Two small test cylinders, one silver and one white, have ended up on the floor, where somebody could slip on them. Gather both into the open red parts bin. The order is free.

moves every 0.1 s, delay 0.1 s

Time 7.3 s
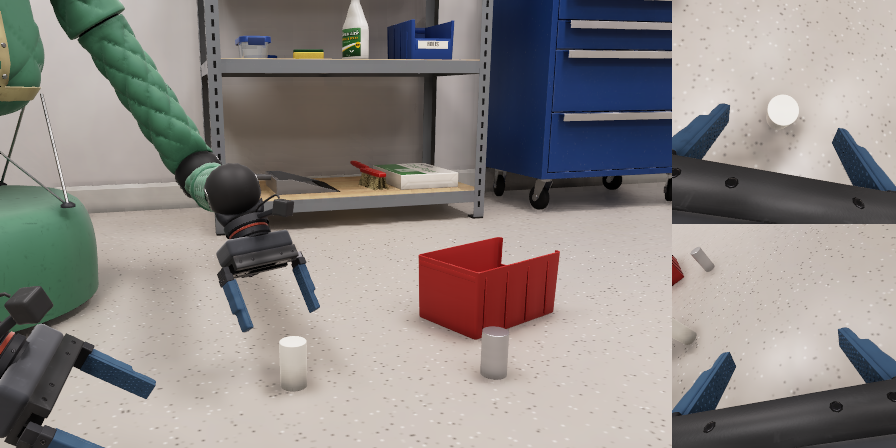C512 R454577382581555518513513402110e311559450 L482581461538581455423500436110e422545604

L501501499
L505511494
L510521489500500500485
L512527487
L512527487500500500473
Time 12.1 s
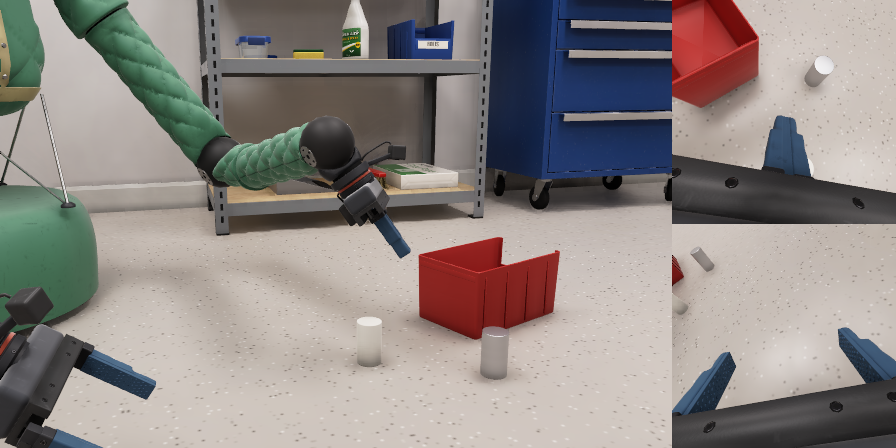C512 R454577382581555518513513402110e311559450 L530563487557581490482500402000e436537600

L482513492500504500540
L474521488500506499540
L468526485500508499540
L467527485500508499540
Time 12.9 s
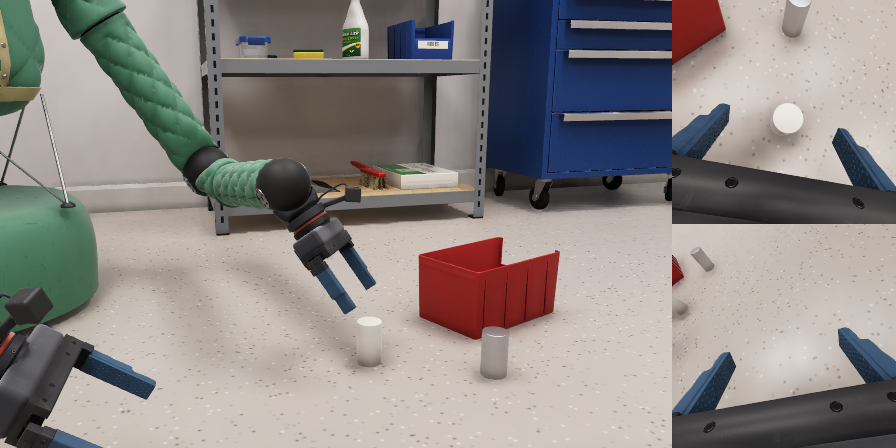C512 R454577382581555518513513402110e311559450 L511580478556581481467500406110e427543602

L497501499500501500500
hold
hold
L508510498499500500500
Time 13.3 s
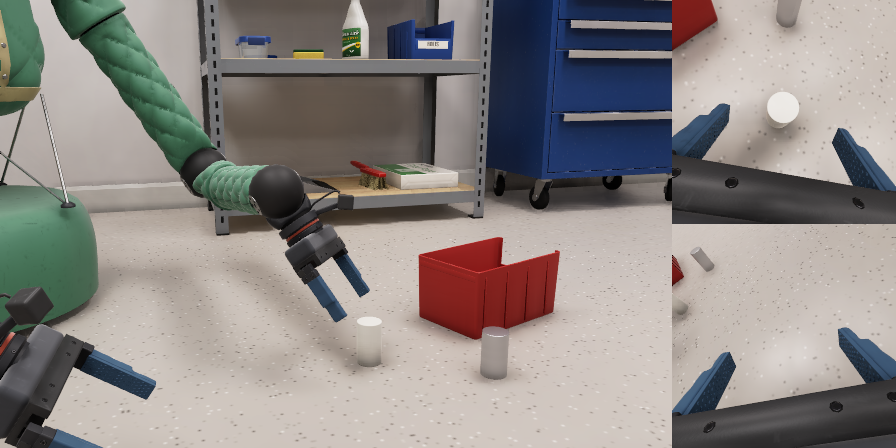C512 R454577382581555518513513402110e311559450 L509582477556581480466501406110e426544602

L516521495499500500485
L519526494
L518524495499500500481
L515519496
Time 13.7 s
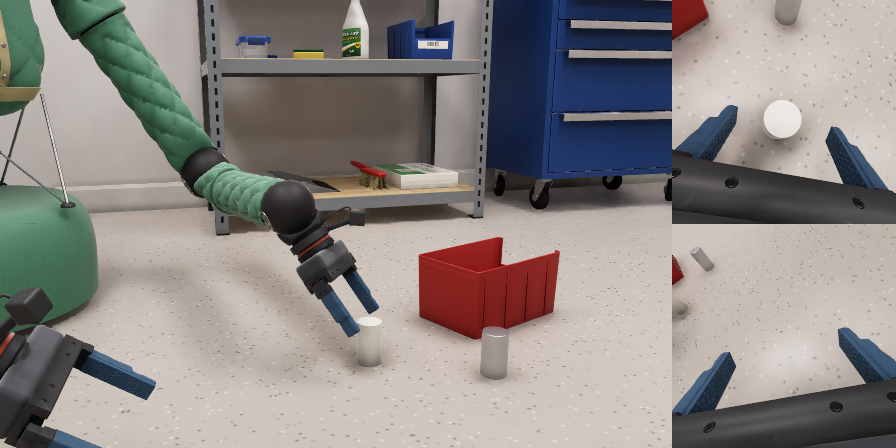C512 R454578382581555518513513402110e311559450 L514589475555581479466500406095e427543599

L510512497
L505506498
hold
hold
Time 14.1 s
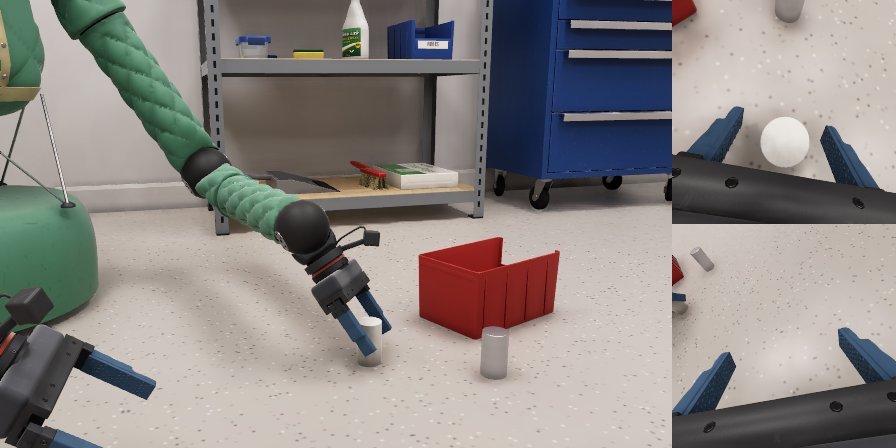C512 R454577382581555518513513402110e311559450 L519596474555581479466499406083e428543595

L499498501500500500460
L499498501500500500460
L500498500500500500460
L500499500500500500460
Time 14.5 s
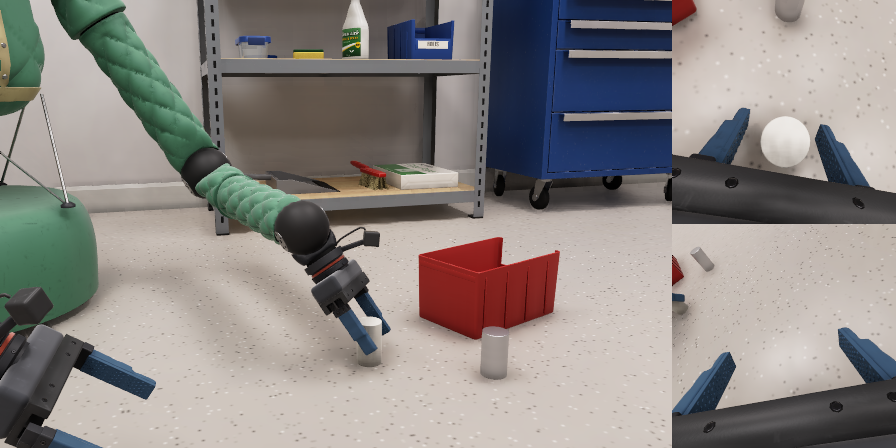C512 R454577382581555518513513402110e311559450 L519596474555581479465499406060e428543596

L500499500500500500460
L500499500500500500460
L500498500500500500490
L500498500500500500490
L500498500500500500490
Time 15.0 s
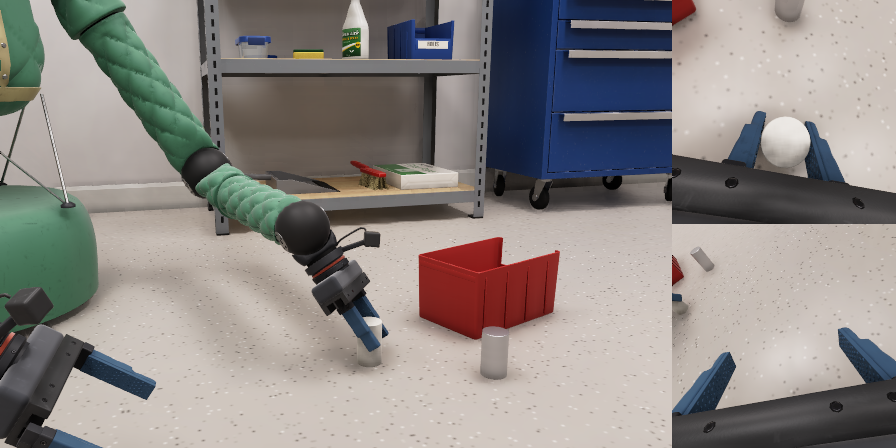C512 R454577382581555518513513402110e311559450 L519596474555581479466499406039e428543595

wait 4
L500486500e499501498
L500472500
L500459500
L500452501500499499500
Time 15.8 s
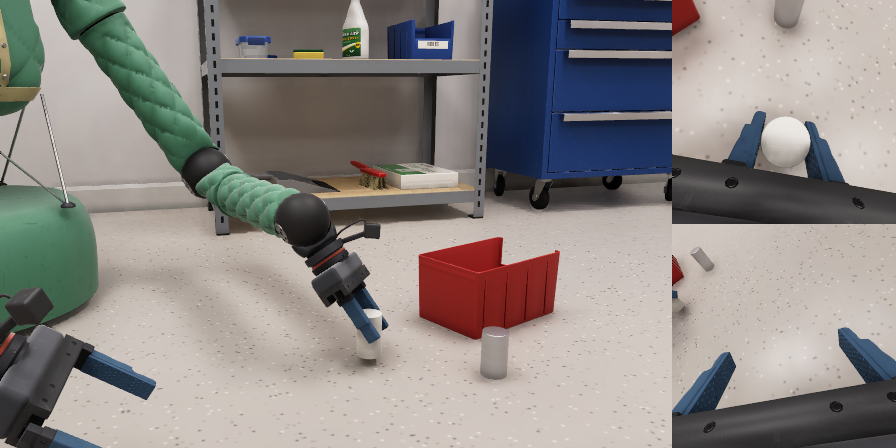C512 R454577382581555518513513402110e311559450 L519591474555581479465499406039e429543596

L501446502500496500500e509494498
L505444504500492500500e509495492
L513449511501488500500e510494490
L522458520501485500500
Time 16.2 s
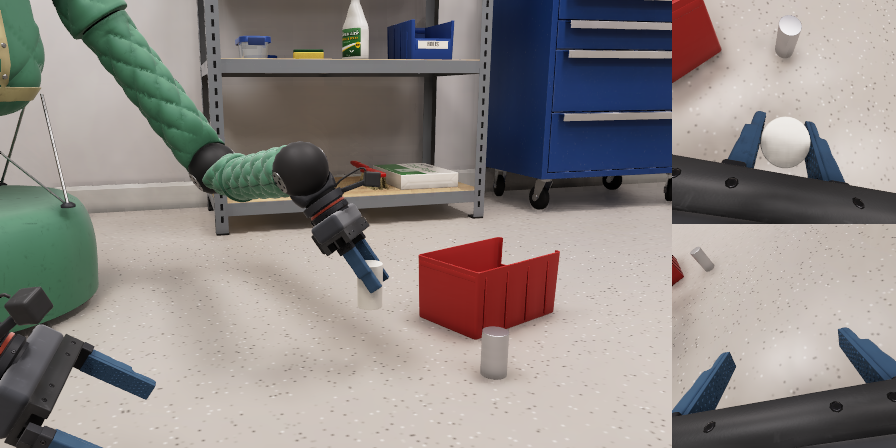C512 R454577382581555518513513402110e311559450 L519569475557580482471499404039e433540596

L531469529500484500500
L538484535500483500500
L541494539500482500500
L540498538501482500500e507495494
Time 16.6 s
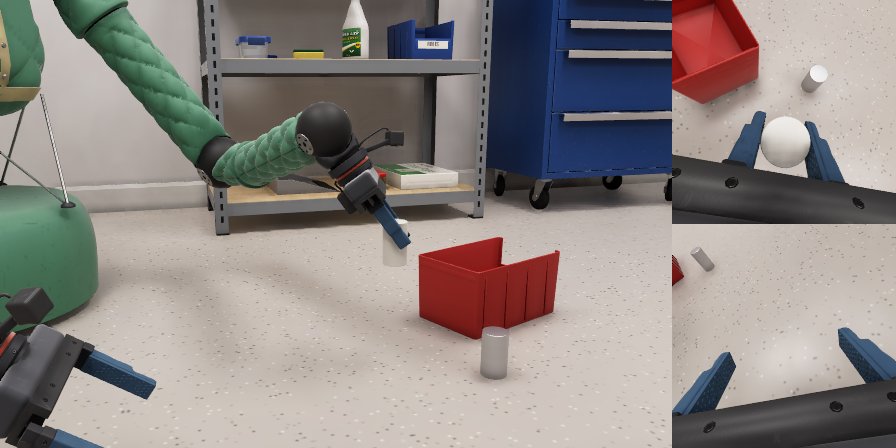C512 R454577382581555518513513402110e311559450 L532557486559581496494499400039e438536595

L540499538501482499500
L539500538500481499500
L540499538500481500500
L540499538500482500500
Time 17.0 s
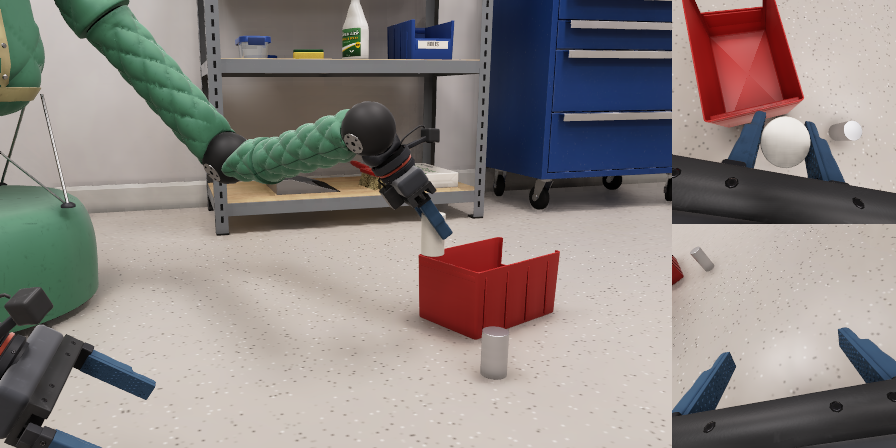C512 R454577382581555518513513402110e311559450 L549558502558581512520500402039e441533593

L539499538501483500500
L539499538501483499500e515487487
L538499536500485499500e515487486
L534499532500487500500
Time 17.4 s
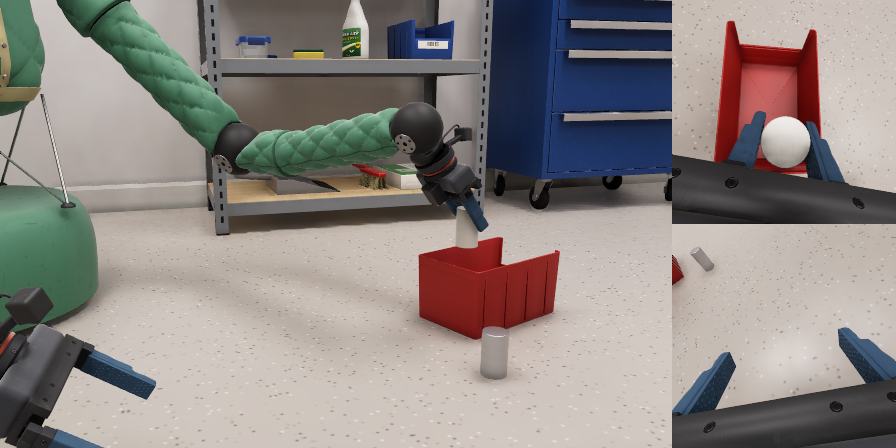C512 R454577382581555518513513402110e311559450 L567558518553581527545500411039e448528590

L528498526500490500500
L518498517500494500500
L509498509
hold
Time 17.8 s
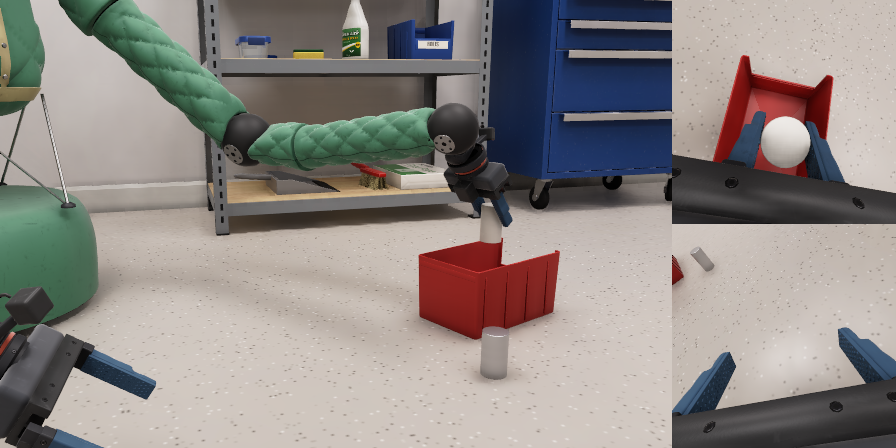C512 R454577382581555518513513402110e311559450 L579559529548581534558500419039e453522586

hold
hold
hold
L505509504
L510522509
